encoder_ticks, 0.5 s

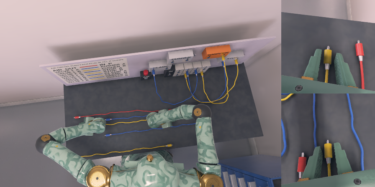R joints 102 1 -130 102 120 -117 38, 417 -145 19, 18 -68 -71, -97 -26 0, 24. L joints 93 68 -126 126 89 -126 27, 330 459 19, -3 71 -71, 100 3 -1, 26. Torso joints 251. Base. Camera 269 65 1305, 23 1 -97, 4 -100 0
3212,2057,565,3206,3408,720,2480,24,3107,2822,611,3483,3055,612,2358,26,251,0,0,2048

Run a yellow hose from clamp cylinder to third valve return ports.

3202,2055,563,3197,3399,723,2478,24,3076,2824,637,3476,3045,611,2354,26,252,0,0,2048
